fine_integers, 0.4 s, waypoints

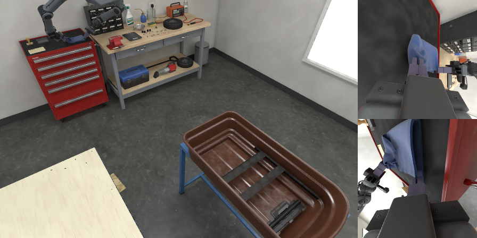R 469 -25 990, 24 77 -59, -17 -56 -81, 2. L 555 157 1019, 34 -77 -54, -36 -64 68, 4. Base. Camera -1779 1496 2049, 40 -62 -68, -84 -55 0
46946,-2486,98990,-21836,3294,-1675,248,55467,15667,101939,21937,-2287,5981,428,0,0,0

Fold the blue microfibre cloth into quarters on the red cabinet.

45863,-1971,99029,-21364,3823,-2053,113,55473,15665,101945,21925,-2269,5967,0,4,-1,1
